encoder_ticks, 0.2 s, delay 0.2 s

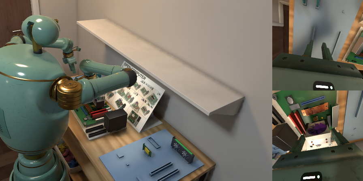R joints 98 12 -99 112 107 -108 -27, 415 -9 145, 25 -8 -97, 29 96 0, 90. L joints 77 65 -73 113 104 -98 64, 485 315 146, 20 -4 -98, -23 -97 0, 29. Torso joints 300. Base. Camera -404 -942 964, 68 51 -53, 66 -75 11
3162,2185,919,3323,3263,823,1740,90,2925,2787,1221,3332,3232,932,2773,29,300,0,0,2048

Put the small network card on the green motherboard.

3188,2186,938,3333,3305,803,1752,90,2926,2788,1222,3334,3234,930,2774,29,299,0,0,2048
